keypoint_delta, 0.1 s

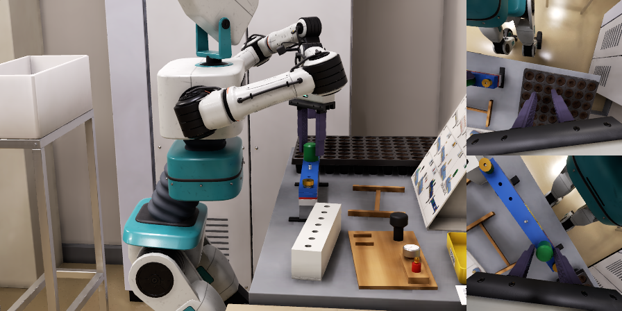R 201 493 1928, 0 100 0, -65 0 76, 50. L 221 443 2181, 0 100 0, -17 0 98, 38. Base. Camera 615, -1 25 97, 100 3 0

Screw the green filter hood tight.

R499500501479500533523501463 L500500500 B500500500
